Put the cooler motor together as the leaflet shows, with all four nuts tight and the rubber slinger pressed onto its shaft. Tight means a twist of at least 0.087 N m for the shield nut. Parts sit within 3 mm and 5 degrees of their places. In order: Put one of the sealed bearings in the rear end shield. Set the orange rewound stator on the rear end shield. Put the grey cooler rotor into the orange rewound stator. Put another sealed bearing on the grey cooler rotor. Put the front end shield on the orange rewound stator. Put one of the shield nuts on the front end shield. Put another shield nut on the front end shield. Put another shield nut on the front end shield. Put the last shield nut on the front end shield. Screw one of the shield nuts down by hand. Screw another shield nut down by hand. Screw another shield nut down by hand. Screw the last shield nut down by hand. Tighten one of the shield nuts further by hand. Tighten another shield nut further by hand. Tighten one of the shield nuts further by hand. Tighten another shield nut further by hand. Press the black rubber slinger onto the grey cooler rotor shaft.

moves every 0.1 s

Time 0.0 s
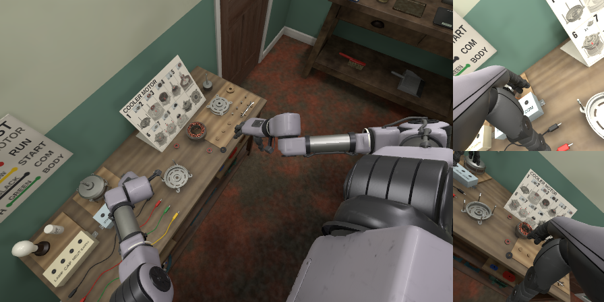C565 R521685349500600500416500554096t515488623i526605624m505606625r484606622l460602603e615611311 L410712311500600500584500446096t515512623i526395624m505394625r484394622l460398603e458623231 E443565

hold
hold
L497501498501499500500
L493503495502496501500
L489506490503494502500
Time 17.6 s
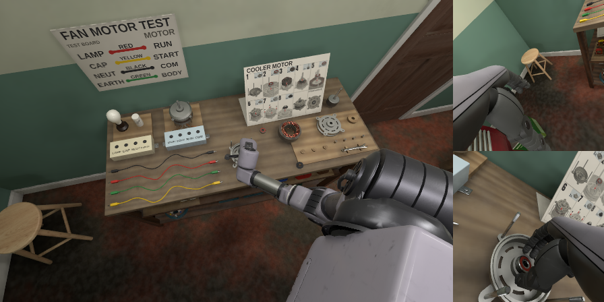C565 R518732359498600501513499599040t515517625i523571626m505573625r488542558l473539553e568652280 L421689165500600500591500459096t515512623i526395624m505394625r484394622l460398603e493608099 E443565

Rt500502500m500503500r500499506l500499505
Rt501503500m500497500r500499505l500499504
R500499500r500499504l500499504
R500494498t500502500
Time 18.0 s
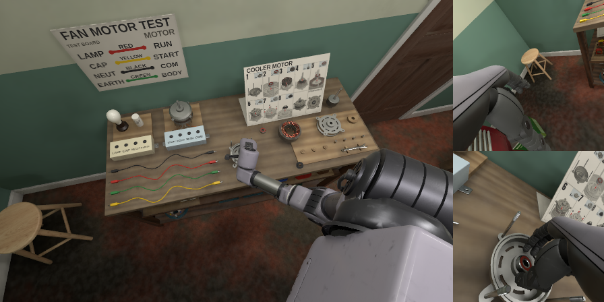C565 R518732359498600501513500599039t515519625i523573626m505574626r489540565l473538558e568652280 L421689165500600500591500459096t515512623i526395624m505394625r484394622l460398603e493608099 E443565

R500490497
R499492497r500500501
hold
hold
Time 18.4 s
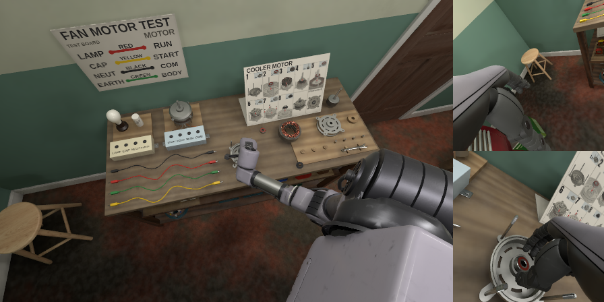C565 R517729358498600501513500599037t515521625i523573626m505574626r489540566l473538560e570652279 L421689165500600500591500459096t515512623i526395624m505394625r484394622l460398603e493608099 E443565

Rt500503500i500496500m500498500
Rt500506500i499493500m500494500
Rt500509500i499490500m500491500
Rt500508500m500489500
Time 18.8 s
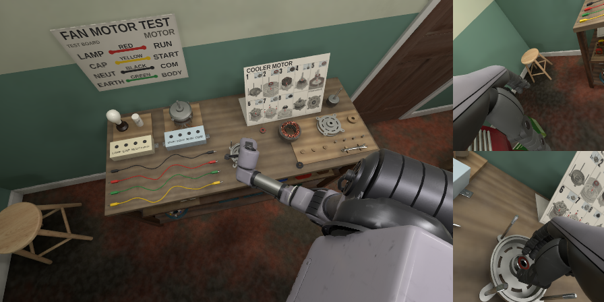C565 R517729358498600501513500599026t515526625i522566626m505568626r489540566l473538560e570652279 L421689165500600500591500459096t515512623i526395624m505394625r484394622l460398603e493608099 E443565

Ri499493499m500494499
Rt500505499m500495499
Ri500496499m500498499
Rt501508498i500495499m500496499r500500498l500500498
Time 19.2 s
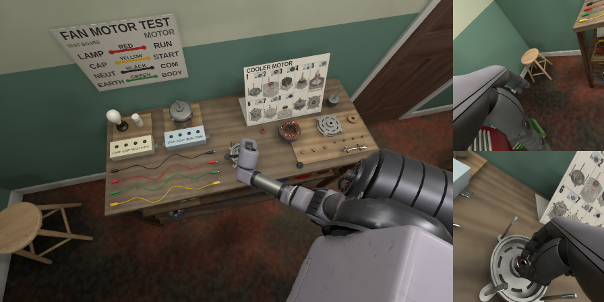C565 R517729358498600501513500599011t515533624i521559625m505560625r489540566l473538560e570652279 L421689165500600500591500459096t515512623i526395624m505394625r484394622l460398603e493608099 E443565

Rt500501500i500501500m500499500r500499500l500499500
Rt500503499i500499500m500499500r500500499l500500499
Rt500498501i500503501m500501501r500500501l500500501
R500504500
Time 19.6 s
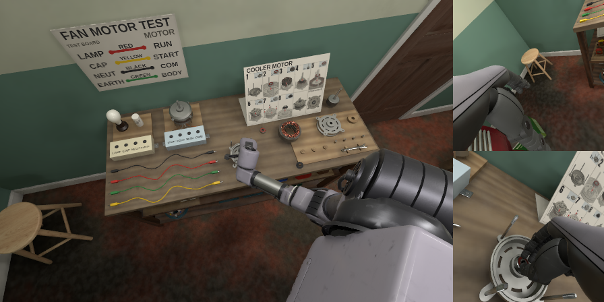C565 R517729358498600501513500599009t515535624i521559625m505559625r489540565l473537559e570652279 L421689165500600500591500459096t515512623i526395624m505394625r484394622l460398603e493608099 E443565

R500508500t500498501
R500508500
R500507500
Ri500501500
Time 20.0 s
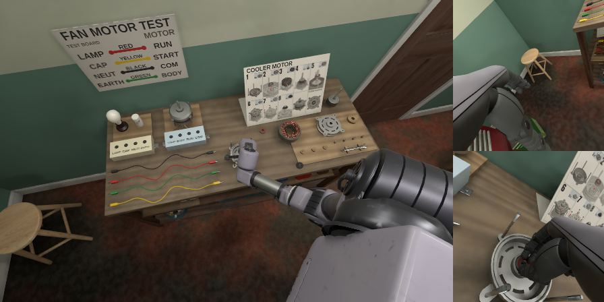C565 R517731358498600501513499599010t515533625i521558625m505558624r489540566l473537559e569652279 L421690165500600500591500459096t515512623i526395624m505394625r484394622l460398603e493608099 E443565

hold
Ri500503501
Rm500502501
Rt500502500i500503501
Ri500504501
R500504498m500503501
R500497498t500502499m500503502
R500488498i500504501
R500481500i500501501m500500501
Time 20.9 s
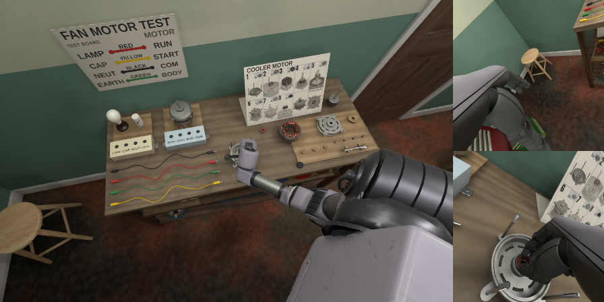C565 R517729358498600501513500599011t515535624i522562626m505561626r489540566l473537559e570652279 L421689165500600500591500459096t515512623i526395624m505394625r484394622l460398603e493608099 E443565

R501477501t500497500i500501500m500500499
R503473501501500499500t500494501i500503500m500503499
R507468502502501499500t500491500i501506499m500507499
R518465505504502499500t500489500i501509500m500510500
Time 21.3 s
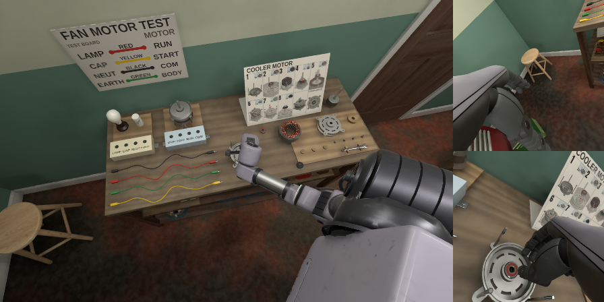C565 R519717358498600502513498599019t515530624i522565626m505564625r489540566l473537559e575651278 L421689165500600500591500459096t515512623i526395624m505394625r484394622l460398603e493608099 E443565

R530466509507503499500t500488500i501511500m500511500
R541475513508504498500t500489500i501511500m500511500
R548485515508504498500
R550494516508504498500t500496500
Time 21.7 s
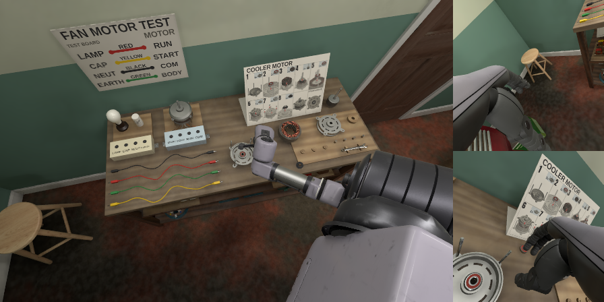C565 R535706364501599513518487597045t515517624i523577626m505577625r489540566l473537559e592644282 L421689165500600500591500459096t515512623i526395624m505394625r484394622l460398603e493608099 E443565

R551501516509504497500
R552506516509504497500
R551509516508504497500
R551511516508504497500
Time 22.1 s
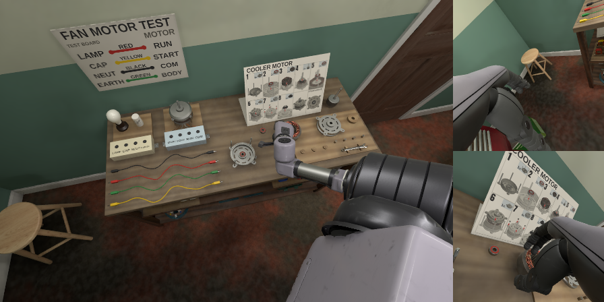C565 R557708371505597525523474594048t515515624i523578625m505578625r489540566l473537559e606634288 L421689165500600500591500459096t515512623i526395624m505394625r484394622l460398603e493608099 E443565

R548513515509504497500
R538512510508503497500
R526510507507503498500
R514505504
